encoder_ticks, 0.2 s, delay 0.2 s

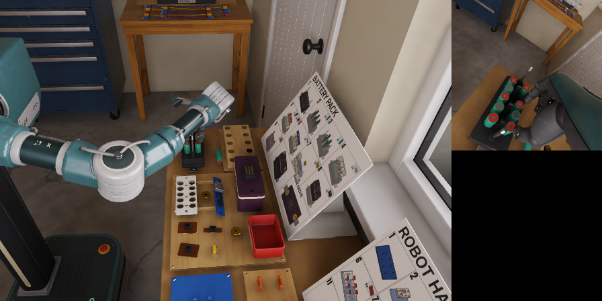R joints 79 16 -81 71 108 -68 -41, 548 112 88, -14 1 -99, -4 100 1, 27, tips 15 18 125, 15 76 126, 6 44 74, -10 40 66, -22 39 59. Torso joints 597. Camera 563 -749 758, 6 75 -65, 100 -6 2
2949,2230,1128,2858,3279,1279,1582,27,15,18,125,15,76,126,6,44,74,-10,40,66,-22,39,59,597

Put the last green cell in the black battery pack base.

2953,2230,1128,2836,3220,1321,1535,53,15,0,125,15,94,126,6,43,74,-10,40,65,-21,39,59,597
